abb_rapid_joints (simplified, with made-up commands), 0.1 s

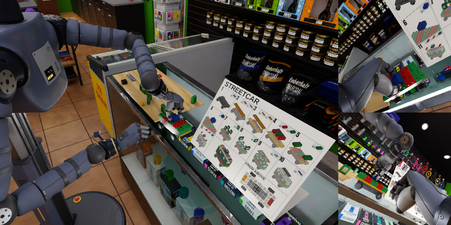R joints -1 35 -51 114 -91 -32 112, 455 -48 73, 78 37 -50, 45 22 87, 0, tips 21 44 80, 18 47 124, 6 43 74, -10 40 66, -22 39 60. L joints 75 20 -95 95 41 -95 112, 556 66 79, 0 -1 -100, -83 -56 1, 15, tips 16 -26 124, 15 -67 125, 7 -45 63, -10 -43 56, -22 -42 51. Torso joints 864. Base. Camera 511 -748 674, 2 82 -58, 100 -3 0
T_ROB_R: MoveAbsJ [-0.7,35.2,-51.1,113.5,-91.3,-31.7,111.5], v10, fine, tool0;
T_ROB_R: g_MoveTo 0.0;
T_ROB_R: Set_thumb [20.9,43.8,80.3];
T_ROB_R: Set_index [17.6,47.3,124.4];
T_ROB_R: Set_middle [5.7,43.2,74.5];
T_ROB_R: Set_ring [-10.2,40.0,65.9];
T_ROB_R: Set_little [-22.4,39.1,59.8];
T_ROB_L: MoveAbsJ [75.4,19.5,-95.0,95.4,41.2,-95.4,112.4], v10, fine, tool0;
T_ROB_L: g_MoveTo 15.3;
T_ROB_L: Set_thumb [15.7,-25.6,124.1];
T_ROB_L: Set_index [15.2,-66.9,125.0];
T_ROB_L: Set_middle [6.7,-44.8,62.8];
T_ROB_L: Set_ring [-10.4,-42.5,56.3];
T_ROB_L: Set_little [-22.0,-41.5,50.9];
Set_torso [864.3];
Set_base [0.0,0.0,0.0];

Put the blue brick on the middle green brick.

T_ROB_R: MoveAbsJ [-0.6,35.1,-51.0,113.5,-91.2,-31.7,111.5], v10, fine, tool0;
T_ROB_R: Set_thumb [21.1,44.7,79.9];
T_ROB_R: Set_index [17.1,47.3,124.3];
T_ROB_R: Set_middle [5.7,43.2,74.4];
T_ROB_R: Set_ring [-10.2,40.1,65.6];
T_ROB_R: Set_little [-22.3,39.1,59.8];
T_ROB_L: MoveAbsJ [75.1,19.4,-95.1,95.0,41.0,-95.1,112.4], v20, fine, tool0;
T_ROB_L: g_MoveTo 0.0;
T_ROB_L: Set_thumb [17.7,-54.6,113.1];
T_ROB_L: Set_index [20.2,-38.9,114.0];
T_ROB_L: Set_middle [6.7,-44.3,63.1];
T_ROB_L: Set_ring [-10.4,-42.6,57.0];
T_ROB_L: Set_little [-21.4,-41.3,50.9];
Set_base [0.1,0.0,0.0];
